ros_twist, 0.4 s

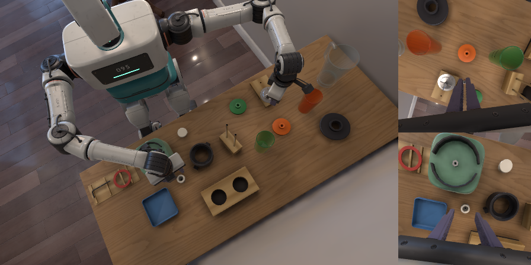R 520 33 119, -1 0 -100, -27 96 0, 56. L 377 507 165, 0 0 -100, 65 -76 -1, 8. Base. Camera 712 188 1067, -33 -1 -95, 30 95 -11

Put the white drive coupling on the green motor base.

right_twist: {linear: {x: 0.007, y: 0.011, z: -0.097}, angular: {x: -0.01, y: 0.00, z: 0.01}}
right_gripper: {position: 0.056}
left_twist: {linear: {x: 0.000, y: 0.000, z: 0.000}, angular: {x: 0.00, y: 0.00, z: 0.00}}
left_gripper: {position: 0.005}
cmd_vel: {linear: {x: 0.000, y: 0.000}, angular: {z: 0.000}}
